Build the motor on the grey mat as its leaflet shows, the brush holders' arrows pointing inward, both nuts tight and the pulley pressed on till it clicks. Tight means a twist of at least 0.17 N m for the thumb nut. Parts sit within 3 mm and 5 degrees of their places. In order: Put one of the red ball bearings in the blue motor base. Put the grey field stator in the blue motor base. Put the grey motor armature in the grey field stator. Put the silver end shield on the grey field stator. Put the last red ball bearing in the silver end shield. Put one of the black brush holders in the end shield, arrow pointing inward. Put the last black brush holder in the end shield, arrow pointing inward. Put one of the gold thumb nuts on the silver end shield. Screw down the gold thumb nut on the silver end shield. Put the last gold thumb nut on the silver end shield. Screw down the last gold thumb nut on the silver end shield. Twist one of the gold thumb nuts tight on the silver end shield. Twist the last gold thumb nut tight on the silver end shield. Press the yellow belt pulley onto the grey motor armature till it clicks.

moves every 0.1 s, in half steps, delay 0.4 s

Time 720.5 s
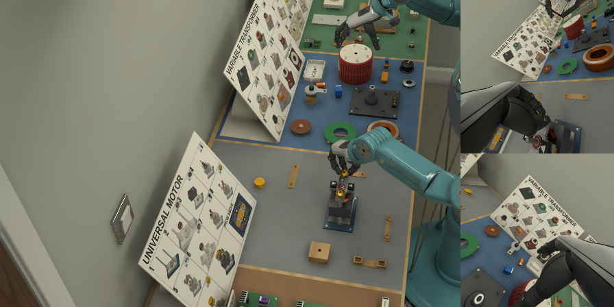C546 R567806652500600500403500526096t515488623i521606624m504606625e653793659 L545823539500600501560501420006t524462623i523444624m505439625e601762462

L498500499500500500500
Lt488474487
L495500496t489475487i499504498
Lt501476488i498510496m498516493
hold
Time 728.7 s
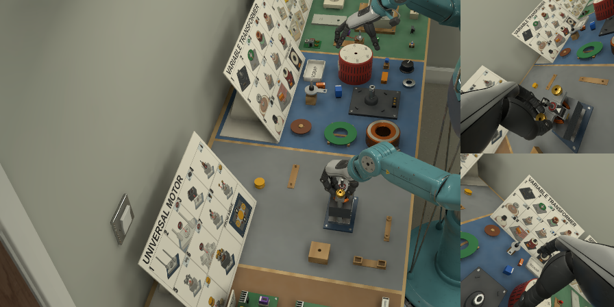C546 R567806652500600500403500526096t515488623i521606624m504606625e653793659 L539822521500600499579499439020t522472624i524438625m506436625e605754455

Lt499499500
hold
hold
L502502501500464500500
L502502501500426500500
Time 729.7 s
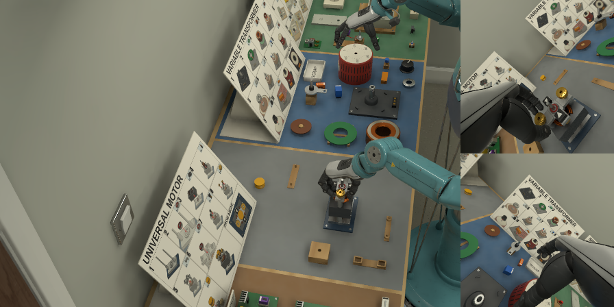C546 R567806652500600500403500526096t515488623i521606624m504606625e653793659 L540823522501600499595499468031t515476624i524430626m507430625e608759457

hold
L501500498497496501500
hold
hold
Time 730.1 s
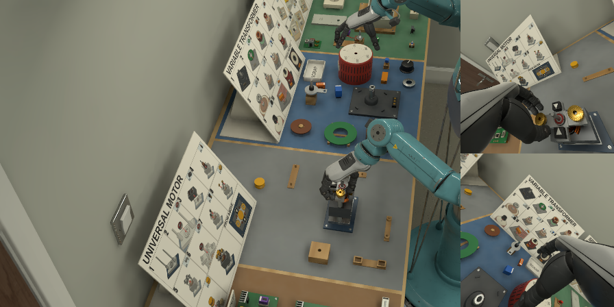C546 R567806652500600500403500526096t515488623i521606624m504606625e653793659 L539823522501600501595499530031t515476624i524430626m507430625e610776470

Lt500498500i500504500m500503500
Lt500495500i500506500m500505500
Li500506500m500505500
Lt500496500i500507500m500506500
Lt500496500i500506500m500506500
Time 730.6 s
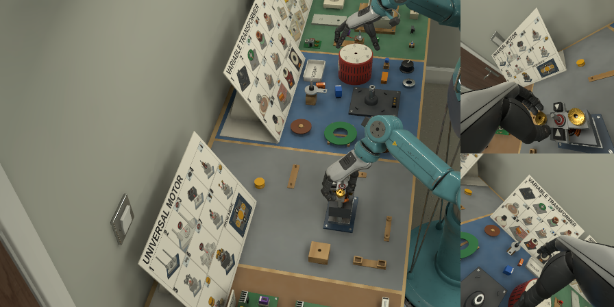C546 R567806652500600500403500526096t515488623i521606624m504606625e653793659 L540822521501600499594500534031t515476624i524430626m507430625e610778473

Lt500496500i500502499m500501499
L500500500500504500500t500495499i499505498m500504498
L500500500500524500500t501482494i498511496m499510496
L500500500500546500500t503471488i497517494m499516493
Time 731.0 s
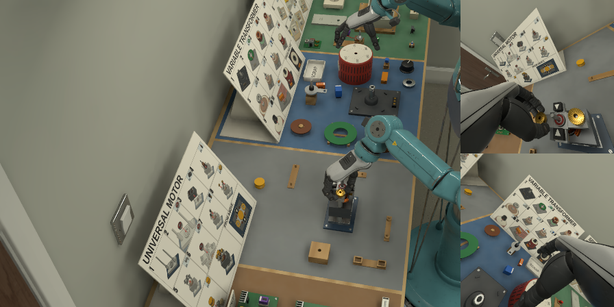C546 R567806652500600500403500526096t515488623i521606624m504606625e653793659 L540822521501600499594500534020t515472624i524437626m507435626e610778473

L500500500500558500500t503468485i497517493m499517492
L500500500500560500500i497517493
L500498500501560498500t498469486
L500498500503560499500m499515493
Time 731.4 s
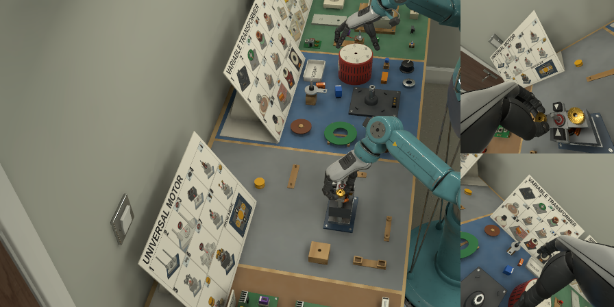C546 R567806652500600500403500526096t515488623i521606624m504606625e653793659 L539823522501600499596500527016t516470624i524440625m507437625e610777471

L500498500502560501500t494471487
L500498496499556502500t493474488i497513495m499517492
L497498490500536500500t491478489i498508497m500518491
Lt496482491i498511495m500517492
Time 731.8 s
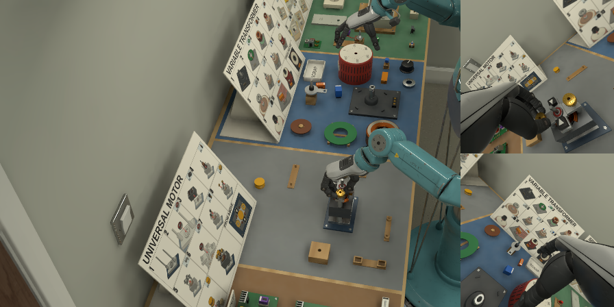C546 R567806652500600500403500526096t515488623i521606624m504606625e653793659 L540823521501600498599499485011t523467623i525441625m506439625e609766461

Li497513495
hold
L498500488t495482491i497515494m500517492
Lm500518492
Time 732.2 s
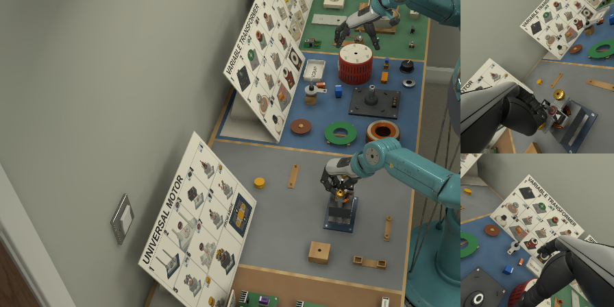C546 R567806652500600500403500526096t515488623i521606624m504606625e653793659 L540822523500600500587500450000t524454619i523448623m505441625e606757456

L501500498500500500500t494483492i497515494
Lt493482491m496518491
Li494517493m495517492
Lt495482491i498519492
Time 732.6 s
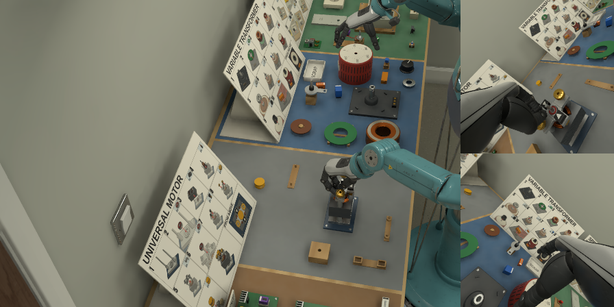C546 R567806652500600500403500526096t515488623i521606624m504606625e653793659 L539822523500600500586500449000t525451618i523448624m506442625e606757456

Li499520491
Li499521491m500516491
Lt497483491i498520491
Lt495493496i498513494m499509494
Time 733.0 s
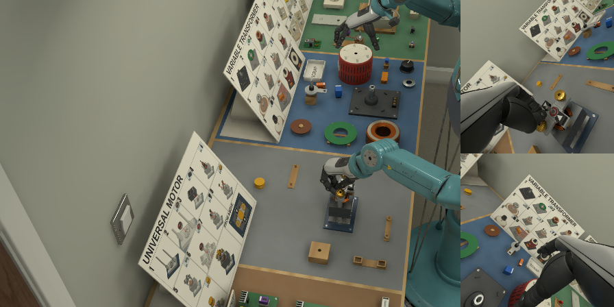C546 R567807652500600500403500526096t515488623i521606624m504606625e653793659 L539822524500600501586501448000t524450619i520445626m504445625e606757456

Lt491512503i502496499m498496499
Lt490525505i502488499m499487500
Lt491526506i501489500m500485501
Lt490529506i501490500m500488501
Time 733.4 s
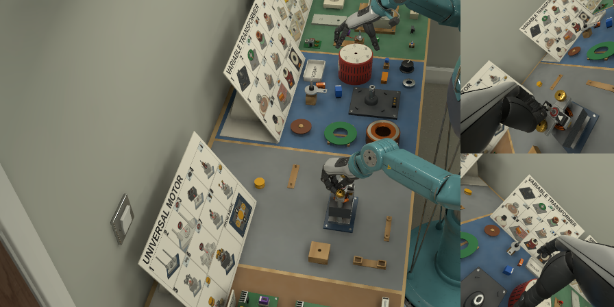C546 R567807652500600500403500526096t515488623i521606624m504606625e653793659 L538822523499600501586501448000t525450619i522444627m508446625e606757456

Lt489527504i501491500m500495500
Lt488523502i501492500m500499500
Lt497504500i500498500
Lt502494500i500501500
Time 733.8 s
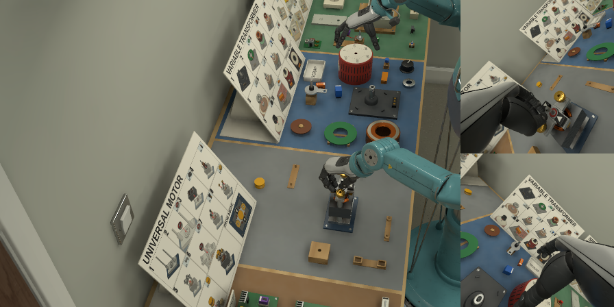C546 R567806652500600500403500526096t515488623i521606624m504606625e653793659 L539821524499600501586501449008t523458620i523437625m506435625e606757456

Lt504491500i500502500
Li500502500
hold
hold
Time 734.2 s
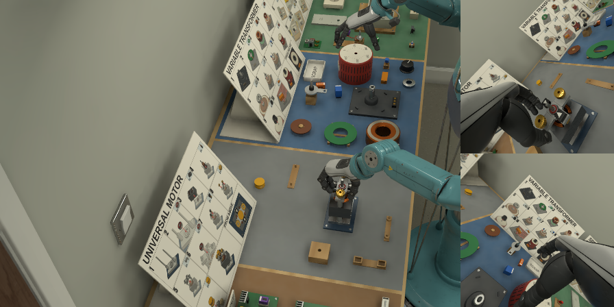C546 R567806652500600500403500526096t515488623i521606624m504606625e653793659 L539822522500600500586500449042t511485625i524428625m506430625e606757456

hold
L501502492498484499500i500499500
L500504485498470499500
L500502485498466499500
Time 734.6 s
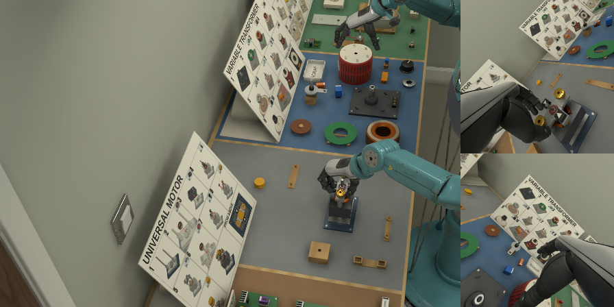C546 R567806652500600500403500526096t515488623i521606624m504606625e653793659 L539822523500600500586500449032t515477625i524430625m506430625e606757456

L500502489500466500500
L502500496499466502500
L500500500499466502500
L500500500498466499500
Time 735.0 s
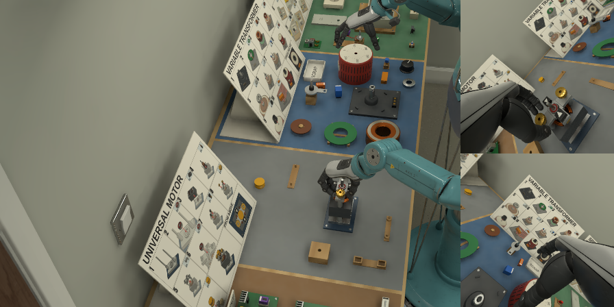C546 R567806652500600500403500526096t515488623i521606624m504606625e653793659 L540823521500600500591499458032t515477625i524430625m506430625e608758457

L500500500498466499500
L500500500500466500500
L500500500500468500500
L500500500500480500500
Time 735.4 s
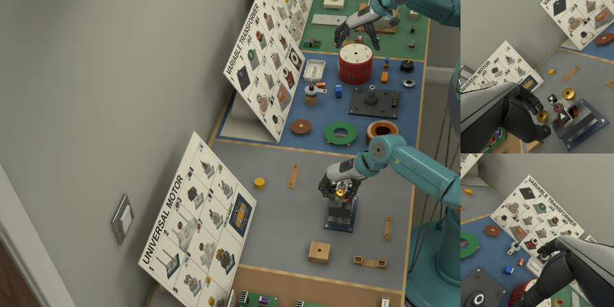C546 R567806652500600500403500526096t515488623i521606624m504606625e653793659 L540823520500600500598500482032t515477625i524430625m506430625e610764460

hold
hold
hold
hold
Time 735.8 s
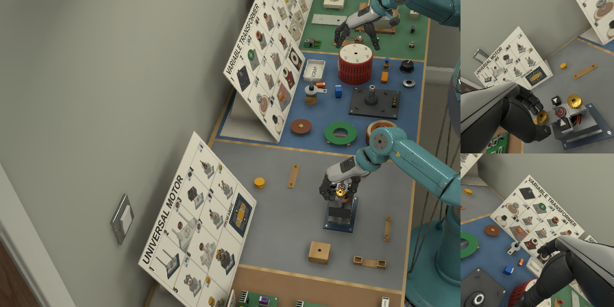C546 R567806652500600500403500526096t515488623i521606624m504606625e653793659 L540823520501600500600499507032t515477625i524430625m506430625e611771465

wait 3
L498500504t500497500i500502500m500502500
L498500510t500494500i500505500m500505500
Lt500494500
L499500502t500494500i500505500m500505500
Lt500497500i500505500m500505500
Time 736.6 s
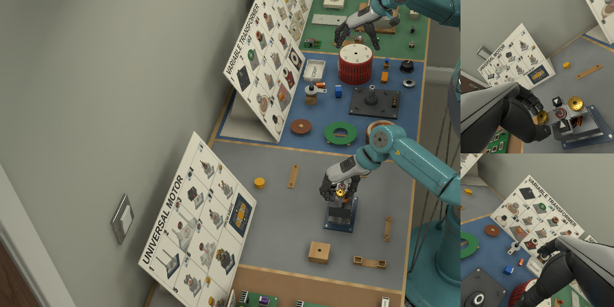C546 R567806652500600500403500526096t515488623i521606624m504606625e653793659 L540823520501600500600499510032t515477625i524430625m506430625e611772466

L498500499500502500500t500500499i500505500m500505500
L498500499500518500500i500505500m500505500
L500500500500534500500i500505500m500499500
L502500501500540500500t500498500i500501500m500501500
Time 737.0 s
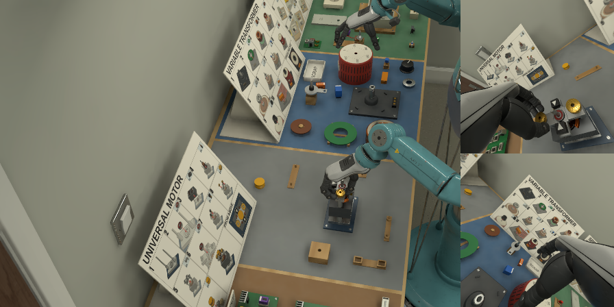C546 R567806652500600500403500526096t515488623i521606624m504606625e653793659 L540823521501600500600499510020t515471625i524435625m506436625e611773467

L502500501500540500500t501485496i499506497m500506497
L500500500500526500500t502473491i498512495m499513494
Lt503466485i497517493m499517491
Lt501470488i497515495m499515493
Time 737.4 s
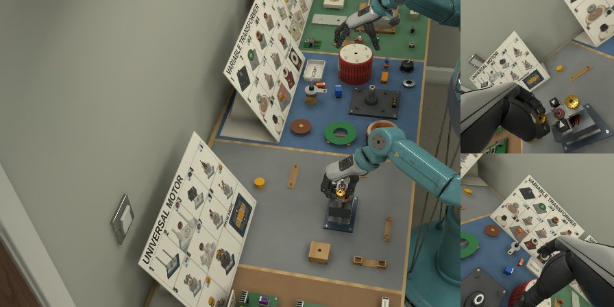C546 R567806652500600500403500526096t515488623i521606624m504606625e653793659 L539823521500600499600499494019t516473624i524439626m506438626e610770464

Lt500477492i497510496m500512495
Lt499476491i497511496
Lt500472489i497513495m499514494
L501500498500502500500t501467486i497515494m499516492
L499500497500512500500
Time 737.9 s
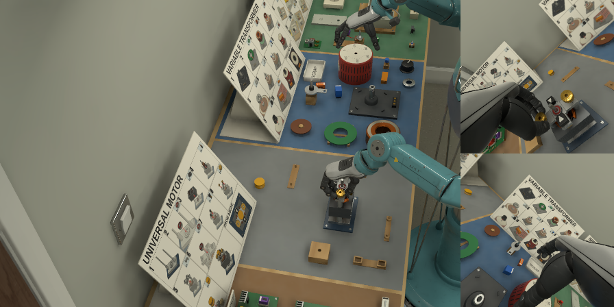C546 R567806652500600500403500526096t515488623i521606624m504606625e653793659 L539823521500600499598499479014t517470624i524441625m506439625e610765460

L499500497500522500500
L499500497500528500500t500468486m498516492
L501500498500526500500
L499500497500516500500
hold
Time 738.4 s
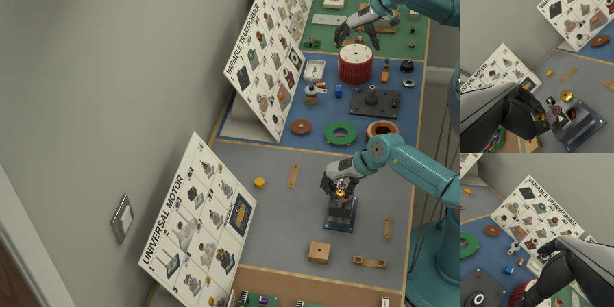C546 R567806652500600500403500526096t515488623i521606624m504606625e653793659 L539823521500600499596499473014t518470624i523441625m508439625e609764460

Lt496468486
L499500497500502500500
hold
hold
